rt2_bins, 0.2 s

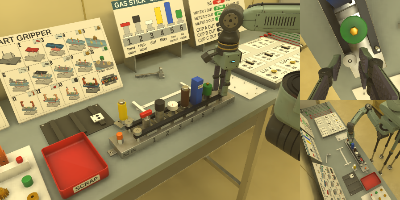R 565 -168 77, 0 0 -100, 91 -40 0, 31. Base. Camera 96 460 526, 69 -47 -55, -58 -81 -4

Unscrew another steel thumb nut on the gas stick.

0 128 128 128 128 128 128 223 128 128 128
